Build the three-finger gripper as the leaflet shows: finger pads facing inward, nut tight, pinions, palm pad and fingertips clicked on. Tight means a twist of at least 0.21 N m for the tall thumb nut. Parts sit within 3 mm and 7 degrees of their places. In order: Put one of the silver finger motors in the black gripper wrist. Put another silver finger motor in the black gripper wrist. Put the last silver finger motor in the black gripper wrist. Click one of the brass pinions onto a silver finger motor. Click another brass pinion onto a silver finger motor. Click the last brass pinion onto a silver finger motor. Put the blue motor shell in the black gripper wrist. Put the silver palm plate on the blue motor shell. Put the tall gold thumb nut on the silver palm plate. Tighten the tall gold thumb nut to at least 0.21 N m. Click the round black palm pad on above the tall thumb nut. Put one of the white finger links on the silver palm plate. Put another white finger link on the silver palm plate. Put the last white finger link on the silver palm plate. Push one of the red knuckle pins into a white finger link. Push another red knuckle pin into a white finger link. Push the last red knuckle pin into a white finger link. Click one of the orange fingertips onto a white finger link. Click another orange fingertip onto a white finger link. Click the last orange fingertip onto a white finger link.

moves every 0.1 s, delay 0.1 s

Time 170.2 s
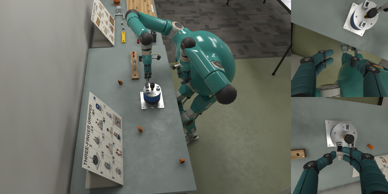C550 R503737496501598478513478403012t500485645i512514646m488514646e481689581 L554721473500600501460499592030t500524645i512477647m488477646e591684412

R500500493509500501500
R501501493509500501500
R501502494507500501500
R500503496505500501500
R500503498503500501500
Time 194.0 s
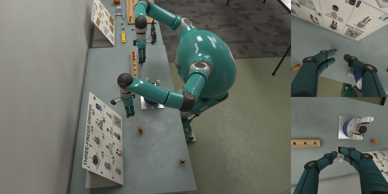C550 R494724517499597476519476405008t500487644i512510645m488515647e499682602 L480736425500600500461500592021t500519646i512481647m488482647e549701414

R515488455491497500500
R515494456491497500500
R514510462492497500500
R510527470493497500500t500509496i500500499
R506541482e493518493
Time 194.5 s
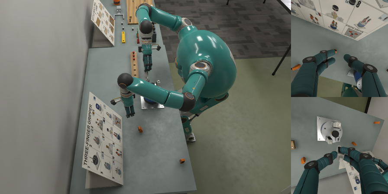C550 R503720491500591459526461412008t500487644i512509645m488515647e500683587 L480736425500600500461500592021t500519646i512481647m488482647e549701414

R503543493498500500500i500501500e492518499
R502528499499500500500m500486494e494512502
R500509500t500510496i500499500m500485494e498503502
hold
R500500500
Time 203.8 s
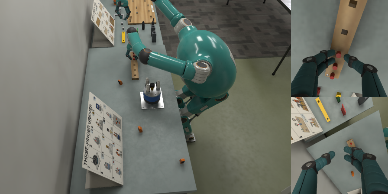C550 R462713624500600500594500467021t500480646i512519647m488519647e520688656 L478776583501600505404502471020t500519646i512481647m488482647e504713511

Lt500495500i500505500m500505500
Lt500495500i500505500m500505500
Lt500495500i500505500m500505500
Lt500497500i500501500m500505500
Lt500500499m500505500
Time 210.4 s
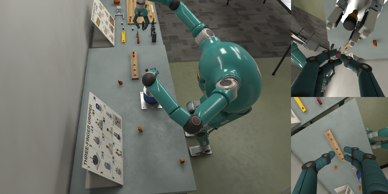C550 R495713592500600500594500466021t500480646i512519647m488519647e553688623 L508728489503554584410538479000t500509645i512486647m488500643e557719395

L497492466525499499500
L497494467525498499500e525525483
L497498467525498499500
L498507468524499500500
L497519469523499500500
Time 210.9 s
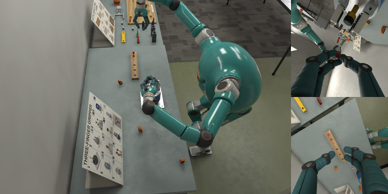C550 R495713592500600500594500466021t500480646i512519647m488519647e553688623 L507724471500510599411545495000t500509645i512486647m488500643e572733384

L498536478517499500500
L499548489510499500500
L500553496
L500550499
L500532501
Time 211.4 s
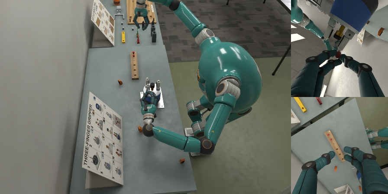C550 R495713592500600500594500466021t500480646i512519647m488519647e553688623 L506746463498488599411545504000t500509645i512486647m488500643e579753385

L500511501
hold
L500500500
L500501501
L499508504496498499500
L498514507493497499500i500522490
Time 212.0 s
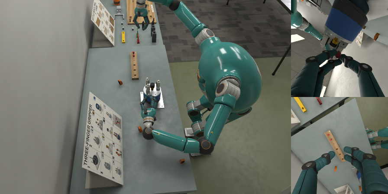C550 R495713592500600500594500466021t500480646i512519647m488519647e553688623 L506752463498489599411545504000t500509645i512486647m488500643e579757386

L499511505494497500500
hold
hold
hold
L500500502
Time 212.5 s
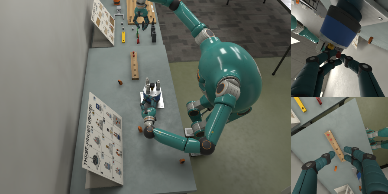C550 R495713592500600500594500466021t500480646i512519647m488519647e553688623 L505756465495496600411546497000t500509645i512487647m488500643e580756385

L500500504
L500500505
L499500505
hold
hold
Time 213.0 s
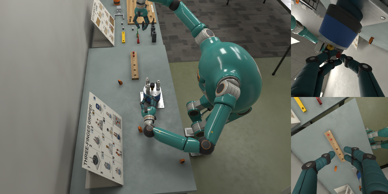C550 R495713592500600500594500466021t500480646i512519647m488519647e553688623 L505756467495496600411546497000t500509645i512487647m488500643e579756386

hold
L500500506
L499500512
L499500512
L499500508
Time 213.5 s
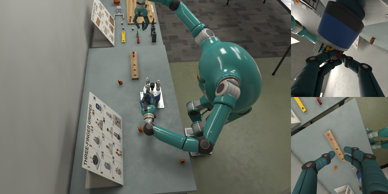C550 R495713592500600500594500466021t500480646i512519647m488519647e553688623 L505756470495496600411546497000t500509645i512487647m488500643e578757387

L500500504
hold
hold
L500500501
L500500500t500491496i500516493
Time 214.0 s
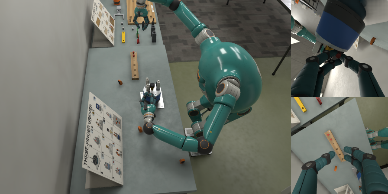C550 R495713592500600500594500466021t500480646i512519647m488519647e553688623 L505756471495496600411546497000t500509645i512487647m488500643e577757387

Lt500497499i500506498m500501500
Lt500501500i500499500m500499500
Lt500502500i500498500m500497500
Lt500503500i500497500m500496500
Lt500503500i500496500m500495501
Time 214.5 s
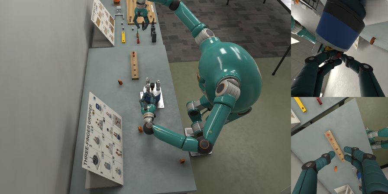C550 R495713592500600500594500466021t500480646i512519647m488519647e553688623 L505756471495496600411546497003t500512646i512485647m488499643e577757387

L500500500t500506499i500494500m500489502
Lt500505500i500494500m500489503
Lt500503500i500498500m500490503
Li500502500m500494502
L500500499i500503500m500496501
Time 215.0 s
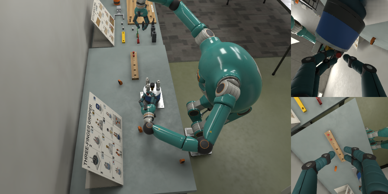C550 R495713592500600500594500466021t500480646i512519647m488519647e553688623 L505756471495496600411546497018t500518645i512480647m488486646e578757387

L500500493i500503500
L501499486
L501498483
L501498484
L501498490
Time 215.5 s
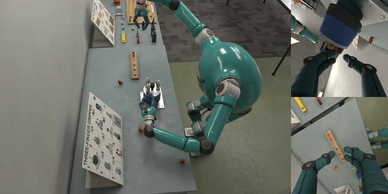C550 R495713592500600500594500466021t500480646i512519647m488519647e553688623 L505756465495496600411546497017t500518645i512483647m488483646e579756386

hold
hold
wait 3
L499501500
hold
hold
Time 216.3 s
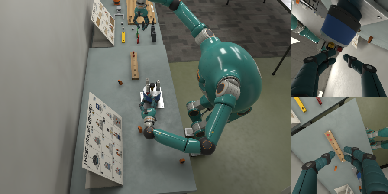C550 R495713592500600500594500466021t500480646i512519647m488519647e553688623 L505756464495496600411546497017t500518645i512483647m488483646e580755385

hold
R492521504499499500500
R485541508499497500500
R482550511499497500500
R481549510498497500500e498515506
R482548509498497500500e498513504
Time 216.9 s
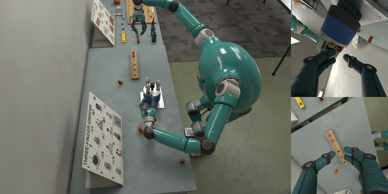C550 R491724595501600499595499469021t500480646i512519647m488519647e553694626 L505756464495496600411546497017t500518645i512483647m488483646e580755385

R482548509498497500500
R482549509499497500500
R481549510499497501500
R482548510498497501500
R484545509498497500500
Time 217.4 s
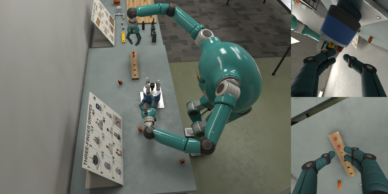C550 R480754600501600497597498475021t500480646i512519647m488519647e549702626 L505756464495496600411546497017t500518645i512483647m488483646e580755385

R490528505e494508496
hold
hold
hold
R504509501
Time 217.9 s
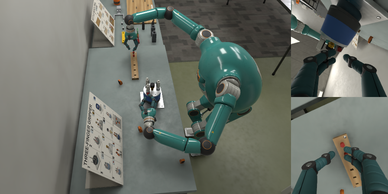C550 R475766603502600495597497478021t500480646i512519647m488519647e546707625 L505755464495496600411546497017t500518645i512483647m488483646e580755385

R508518502500500501500
R507521502
R503518501
R500511500
hold
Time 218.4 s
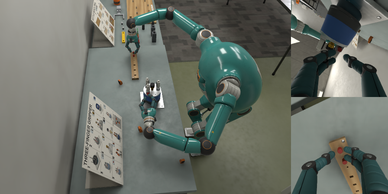C550 R478773603501600495598498478021t500480646i512519647m488519647e548709628 L505755464495496600411546497017t500518645i512483647m488483646e580755385

hold
Rt500505500i500495500m500496500
Rt500506500i500494500m500495500
Rt500506500i500494500m500495500
Rt500506500i500494500m500495500
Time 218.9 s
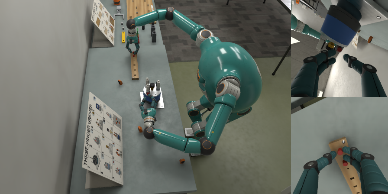C550 R478775603501600495598498478015t500484646i512515647m488516647e548710628 L505756464495496600411546497017t500518645i512483647m488483646e580755385

Rt500506500i500494500m500495500
Rt500501499i500499499m500495500
Rm500495500
Rm500495500
Rt500502499i500497499m500500499
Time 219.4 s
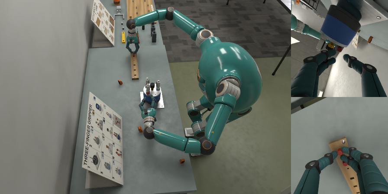C550 R478775603501600495598498478007t500487646i512513647m488509647e548709628 L505756464495496600411546497017t500518645i512483647m488483646e580755385

Rt500508497i500493498m500496498
Rt500512496i500490497m500494497
hold
Ri500488495
Ri500486495m500497499
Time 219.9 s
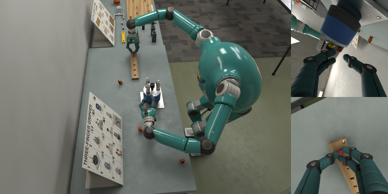C550 R478775603501600495598498478000t500491645i512514648m488502644e548710628 L505756464495496600411546497017t500518645i512483647m488483646e580755385

R500499500
R500496500t500509496i500486494
R500492500m500498499
R500494500t500510496i500485494m500497499
Rt500510495
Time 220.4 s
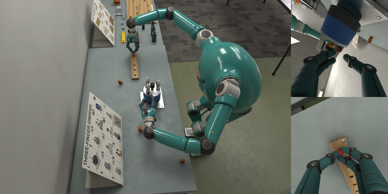C550 R478773603501600495598498478000t500491645i512513647m488501644e548709628 L505756464495496600411546497017t500518645i512483647m488483646e580755385

R500500500t500511495
Ri500484494
R500497500m500497498
R499486498499501500500t500512495i500483493m500496498
R499475494498504499500
R497474484493509498500t500512494
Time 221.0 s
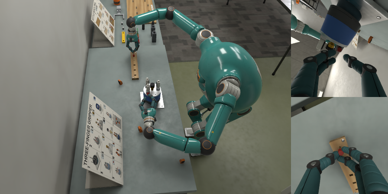C550 R478772603501600495597498478000t500491645i512513648m488500644e548708627 L505756464495496600411546497017t500518645i512483647m488483646e580755385

R494481473487515498500t500513494i500482492m500496498
R492491468484519498500e496500496
R493498466483520499500i500481492m500495498e500500500
R493500465482520500500
R494501465482520502500t500514493i500480491m500495497
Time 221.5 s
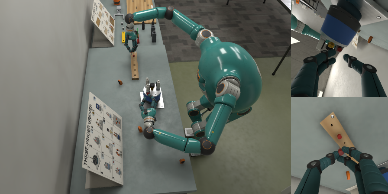C550 R475762591499597475589489456000t500491645i512513648m488500643e547707626 L505755464495496600411546497017t500518645i512483647m488483646e580755385

R494502465483521503500t500515493m500495497
R494502466483520504500
R494502466484519506500
R495502466485520507500
R495502467485520508500e509498507
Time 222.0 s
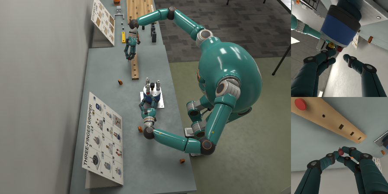C550 R470763569477582448566474430000t500492645i512513648m488499643e551710630 L505756464495496600411546497017t500518645i512483647m488483646e580755385

R495503468486518509500e506496504
R496502473489515509500e503498502
R497501478492513507500
R497501480493511506500
R498501481494510506500
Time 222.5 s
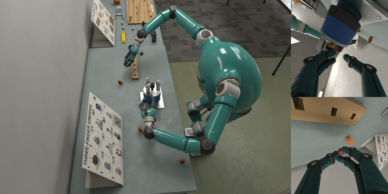C550 R467763553448564443547465419000t500492645i512513648m488499643e553709632 L505756464495496600411546497017t500518645i512483647m488483646e580755385

R499502483495509505500
R499502484495508505500
R498502485495508505500e494525500 Le500500500
R497500488495507505500e495527500 Le500500500
R498499493497505503500t500514493i500479490
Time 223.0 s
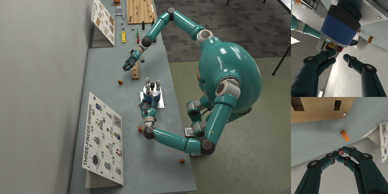C550 R465764543433552447537461416000t500492645i512513648m488499643e550714630 L505756464495496600411546497017t500518645i512483647m488483646e580755385

hold
hold
R501499498499499501500
R507491486493493502500
R513482473488486503500
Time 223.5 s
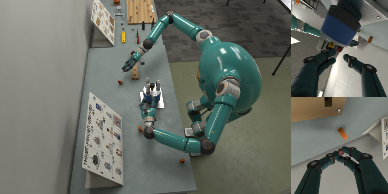C550 R465763541429548448535460415000t500492645i512513647m488499643e549718630 L505756464495496600411546497017t500518645i512483647m488483646e580755385

R517476468486483504500
R520474469485483504500
R523473473484483504500
R524473476485483505500
R526472479485483505500
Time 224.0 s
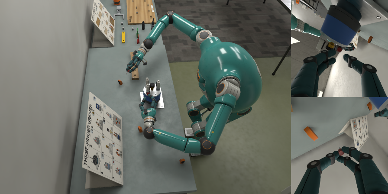C550 R474752526444530422557446438000t500492645i512513647m488499643e549719630 L505756464495496600411546497017t500518645i512483647m488483646e580755385

R528471482485483504500
R529470486485483504500
R530473489486483505500
R532491491494483510500
R533510492502483516500
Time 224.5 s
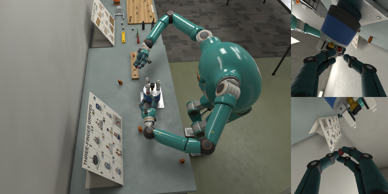C550 R491734515474499403578440480000t500492645i512513647m488499643e549718630 L505756464495496600411546497017t500518645i512483647m488483646e580755385

R534518492504483519500
R534520491501483520500
R533521491497484520500
R531521490494485519500
R524521482494489514500
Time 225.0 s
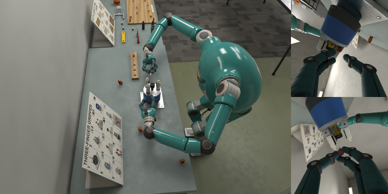C550 R510743510506497400595471507000t500492645i512513647m488499643e546722628 L505756464495496600411546497017t500518645i512483647m488483646e580755385

R516521476496493508500
R508513483498496503500e489512486
Re496501495
R500500500t500513494i500478489
hold
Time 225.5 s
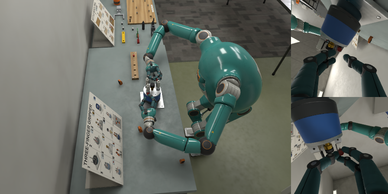C550 R518751502519493402597485520000t500492645i512513647m488499643e541731621 L505755464495496600411546497017t500518645i512483647m488483646e580755385

R500501499501501500500
R501509496506502501500
R502516494509502501500
R501512496507501500500
hold
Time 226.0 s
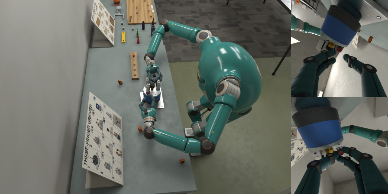C550 R519755501517500402597485517000t500491645i512513647m488499643e540730621 L505756464495496600411546497017t500518645i512483647m488483646e580755385

hold
R500499498
R501499495
R501499494
R501500494
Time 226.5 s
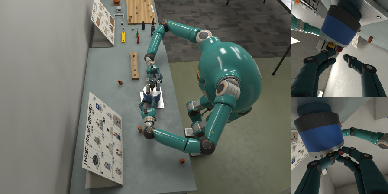C550 R519756500517502402597484517000t500491645i512513647m488499643e540729620 L505756464495496600411546497017t500518645i512483647m488483646e580755385

hold
hold
R500500500500501500500
hold
hold
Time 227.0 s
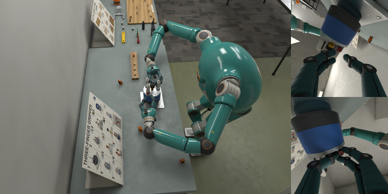C550 R519756498517502401597484516000t500491645i512513647m488499643e539730619 L505756464495496600411546497017t500518645i512483647m488483646e580755385

hold
R500500497
R500500494
R500500495
hold
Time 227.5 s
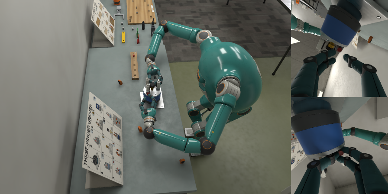C550 R519756497516502401597484516000t500491645i512513647m488499643e538730618 L505756464495496600411546497017t500518645i512483647m488483646e580755385

hold
R500500500
Rt500510496i500483493m500496498
Rt500503499i500494498m500499500
Rt500499500i500501500m500501500
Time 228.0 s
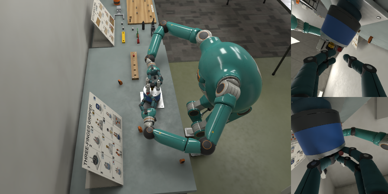C550 R519756496516502401597484516000t500491645i512513647m488499643e538730618 L505756464495496600411546497017t500518645i512483647m488483646e580755385

Rt500498500i500502500m500502500
Rt500497500i500503500m500504500
Rt500496499i500503499m500505500
Rt500494500i500505499m500512502
Ri500502499m500512502
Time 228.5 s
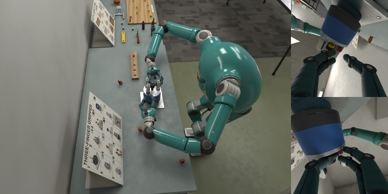C550 R519756496516502401597484516007t500486645i512517647m488504643e538730618 L505756464495496600411546497017t500518645i512483647m488483646e580755385

Ri500500499m500510502
Ri500498500m500506502
R500500501
R499499507m500502501
R499498513
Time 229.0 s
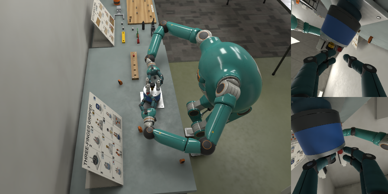C550 R519756497516502401597484516017t500482646i512517647m488516647e538730618 L505756464495496600411546497017t500518645i512483647m488483646e580755385

R499498517
R499498516
R499499510
hold
hold
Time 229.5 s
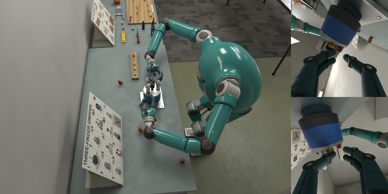C550 R519755504516502401597484516017t500482646i512517647m488516647e542728623 L505756464495496600411546497017t500518645i512483647m488483646e580755385

hold
R509502498
R517504496
R515504495e500501500
R509503494e497500496
R504501492e497503496 L500500500
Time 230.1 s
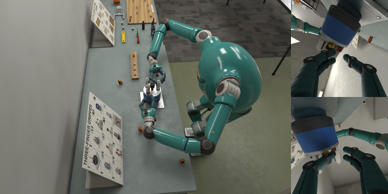C550 R524756502516502401597484516017t500482646i512517647m488516647e542729624 L505756464495496600411546497017t500518645i512483647m488483646e580755385

R501500492
R500500493
R500500493
hold
hold
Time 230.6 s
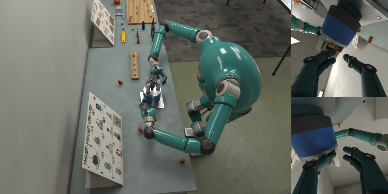C550 R524756499516502401598484516016t500483645i512517647m488516647e541730621 L505756464495496600411546497017t500518645i512483647m488483646e580755385

Rt500498501
hold
R501500500t500497501
R500500512
R499500523
R499500519t500500499
Rt500501500
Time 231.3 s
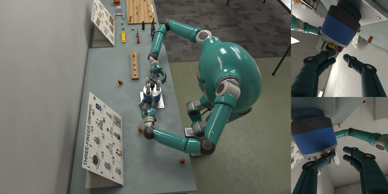C550 R524756503516503401598484515019t500481646i512517647m488516647e543729625 L505756464495496600411546497017t500518645i512483647m488483646e580755385

Rt500501500
hold
R498500503502500500500 L500500499499500501500t500505500i500496500m500496500
R490502519509502502500 L499499495492500510500t500508500i500493500m500492500
R481503536517504503500t500499500i500501500m500502500 L497498490485501520500m500493500
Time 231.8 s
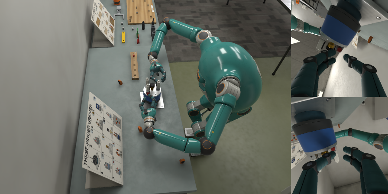C550 R524757506516504401597484515018t500482646i512517647m488516647e544728626 L505756464495497600411545497019t500519645i512482647m488483647e580755385

R477504544521505503500 L497497488482503524500
R475504545523506502500 L496498487481504525500t500501500
R475504544523506502500t500499500i500501500 L496498487482505525500
R475504543523505501500e515469504 L497498487482507525500
R476504544523505500500 L496498487482509525500
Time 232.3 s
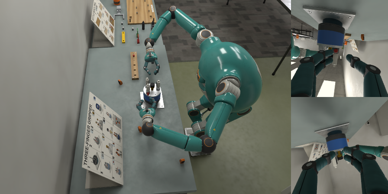C550 R512759528506540408599486500020t500481646i512518647m488518647e555708633 L504755457496526596400502495032t500525645i512476647m488476647e578745383

R476504544523505500500 L496498488482510524500
R475505543522506500500 L496499488482512523500
R475504543522506500500 L497500488482513523500
R475504542523505499500 L496500488482515521500
R475505541523505498500e492487489 L496500488482516519500
